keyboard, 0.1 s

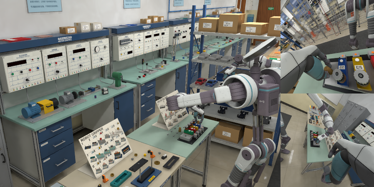R 882 784 2517, 0 100 0, -93 0 -36, 22, tips 24 29 133, 25 88 135, 9 54 92. L 556 1104 2276, 0 100 0, -100 0 8, 1, tips 12 -42 154, 35 -72 156, 9 -55 88. Base. Camera 1169, 0 34 94, 100 0 0

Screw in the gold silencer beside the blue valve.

L> x1 thumb -3 1 0 index 1 -2 0
